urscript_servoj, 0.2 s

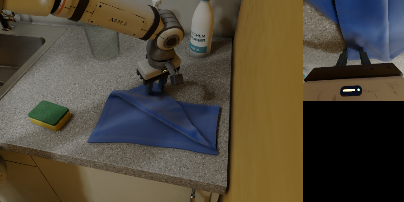R joints -43 50 73 17 59 80, 500 494 927, -18 18 -97, -71 -70 1, 33. Torso joints 512. Camera 648 -57 1429, -20 69 -70, 97 24 -5
servoj([-0.7560, 0.8694, 1.2750, 0.3047, 1.0286, 1.3908])
rq_move(179)
set_torso([0.512])

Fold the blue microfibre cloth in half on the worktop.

servoj([-0.7560, 0.8751, 1.2748, 0.3054, 1.0236, 1.3892])
